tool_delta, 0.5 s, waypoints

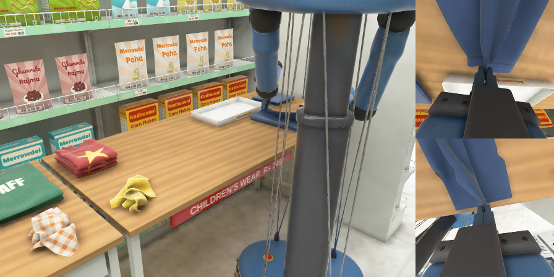R 538 549 1628, -10 99 13, 72 -2 69, 5. L 303 591 1799, -18 98 5, -72 -10 -69, 8. Base. Camera 1454, -1 40 92, 100 1 0

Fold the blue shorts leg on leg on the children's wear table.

R498538542521490502502 L500486517487497502499 B500500500
